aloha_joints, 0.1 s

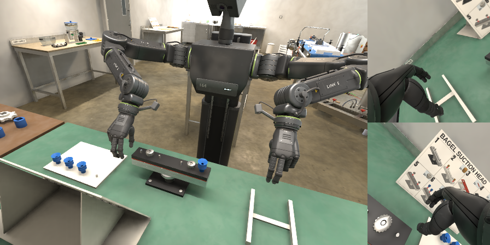R joints 108 44 -117 103 63 -55 70, 588 -179 135, 0 0 -100, 100 1 0, 46, tips 13 10 104, 19 69 105, 5 69 105, -9 34 55, -18 33 50. L joints 117 61 -121 116 64 -59 66, 533 253 168, 0 0 -100, -100 -4 0, 66, tips 12 0 105, 20 -78 106, 5 -79 105, -8 -34 55, -18 -33 50. Torso joints 693. Base. Camera 1001 157 537, -82 -29 -50, -36 93 5
[2.046, 1.062, -2.105, 2.028, 1.125, -1.032, 1.153, 0.82, 0.012, 0.000, 0.105, 0.020, -0.078, 0.106, 0.005, -0.079, 0.105, -0.008, -0.034, 0.055, -0.018, -0.033, 0.050, 1.883, 0.766, -2.051, 1.794, 1.102, -0.955, 1.229, 0.57, 0.013, 0.010, 0.104, 0.019, 0.069, 0.105, 0.005, 0.069, 0.105, -0.009, 0.034, 0.055, -0.018, 0.033, 0.050, 0.693, 0.000, 0.000, 0.000]

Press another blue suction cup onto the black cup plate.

[2.038, 1.061, -2.108, 2.028, 1.115, -1.028, 1.160, 0.82, 0.012, 0.000, 0.105, 0.020, -0.078, 0.106, 0.005, -0.079, 0.105, -0.008, -0.034, 0.055, -0.018, -0.033, 0.049, 1.851, 0.868, -2.078, 1.727, 1.085, -0.891, 1.147, 0.57, 0.013, 0.010, 0.104, 0.019, 0.069, 0.105, 0.006, 0.068, 0.105, -0.009, 0.034, 0.055, -0.018, 0.033, 0.050, 0.697, 0.000, 0.000, 0.000]
